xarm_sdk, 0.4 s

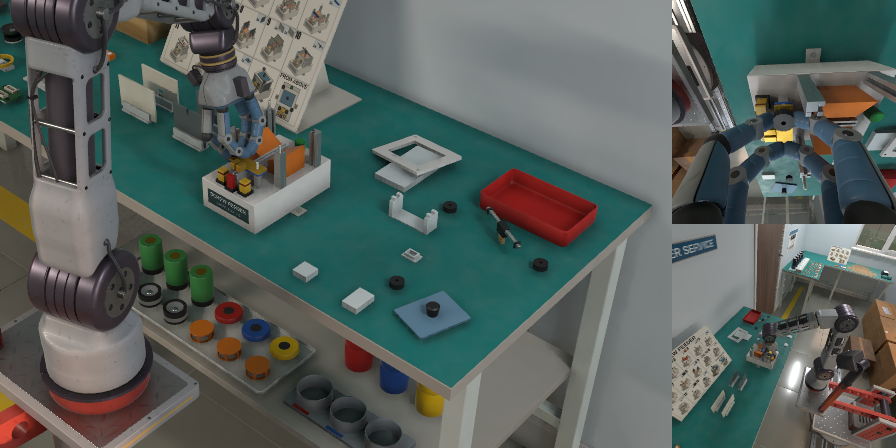R 694 45 119, 0 -26 -96, 100 -3 1, 18, tips 18 -17 146, 18 17 146, -18 5 142, -18 -5 142. Base. Camera -389 -1053 1100, 62 51 -59, 64 -76 2
arm.set_servo_cartesian([694.3, 45.1, 119.0, 179.5, 15.2, 88.3])
arm.set_gripper_position(120)
arm.move_thumb(18.0, -16.9, 145.9)
arm.move_index(18.4, 16.8, 146.3)
arm.move_middle(-18.4, 5.1, 142.4)
arm.move_ring(-18.4, -5.2, 142.1)
base.move(0.0, 0.0, 0.0)

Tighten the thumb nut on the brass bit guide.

arm.set_servo_cartesian([689.8, 45.7, 118.4, 179.8, 15.1, 73.6])
arm.set_gripper_position(19)
arm.move_thumb(18.1, 5.7, 135.2)
arm.move_index(18.4, -15.9, 129.4)
arm.move_middle(-18.4, -14.5, 131.5)
arm.move_ring(-18.4, 14.3, 131.2)
base.move(0.0, -0.1, 0.0)
